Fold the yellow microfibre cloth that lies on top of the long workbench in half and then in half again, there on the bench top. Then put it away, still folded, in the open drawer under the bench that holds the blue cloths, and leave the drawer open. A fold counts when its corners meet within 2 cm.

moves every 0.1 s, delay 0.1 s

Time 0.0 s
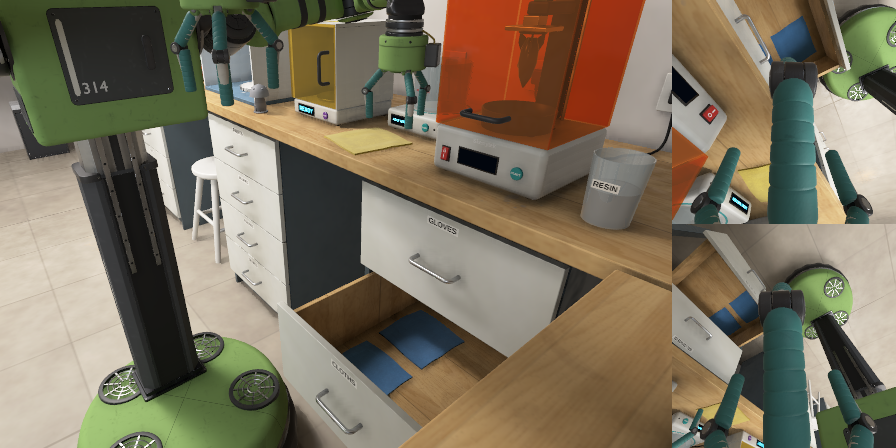C528 R469528384500600500422500437102e408488354 L528554454500600500422500437102e508504520

hold
R500498500 L500498500
R500494500e500494500 L500494500e500494500
R500487500e500487500 L500487500e500487500
R500480500e500479500 L500480500e500479500
R500473500e500474500 L500473500e500475500
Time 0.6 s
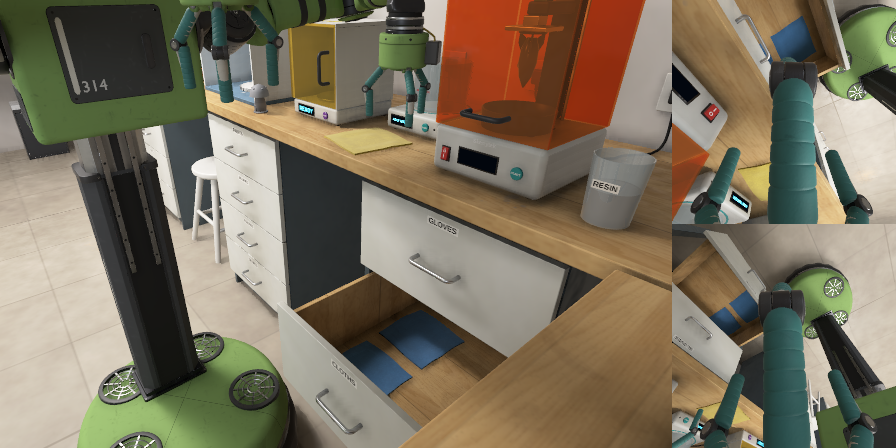C528 R469527384500600500422500437102e408486354 L528553454500600500422500437102e508503520

R500467500e500469501 L500466500e501474499
R500465500e500468501 L500465500e501473499
R500467500e500468501 L500467500e501471499
R500469500e500470500 L500470500e500470500
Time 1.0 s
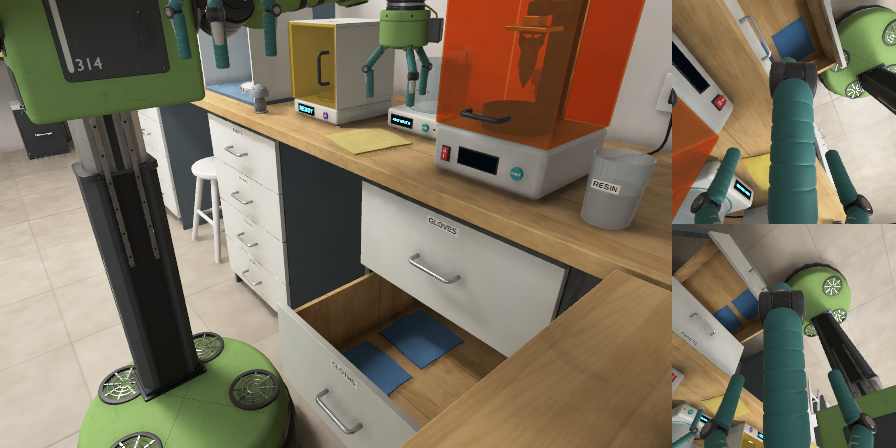C528 R469517384500600500422500437102e408477354 L528543454500600500422500437102e508495520

R500469500e500470500 L500469500e500470500
R500469500e500470500 L500469500e500470500
R500469500e500470500 L500469500e500471500
R500470501e500470500 L500470500e500471500
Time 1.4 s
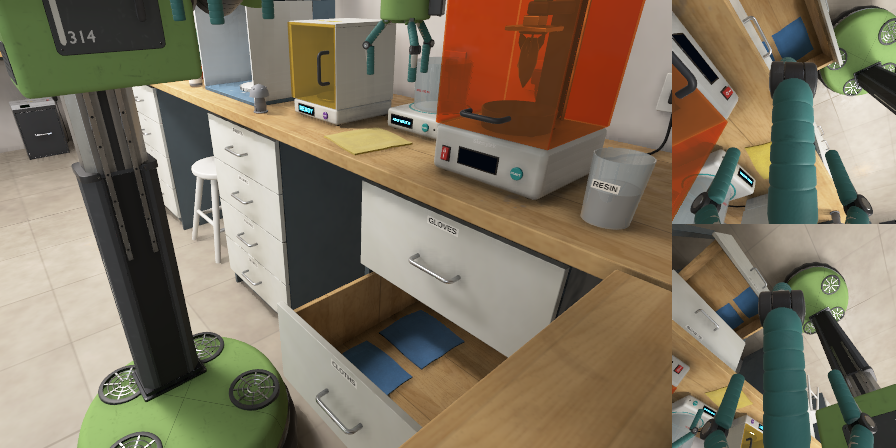C528 R469507384500600500422500437102e408468354 L528533454500600500422500437102e508486520

R500471500e500470500 L500471500e500470500
R500472500e500471500 L500472500e500469500
R500472500e500471500 L500471500e500470500
R500472500e500471500 L500471500e500471500
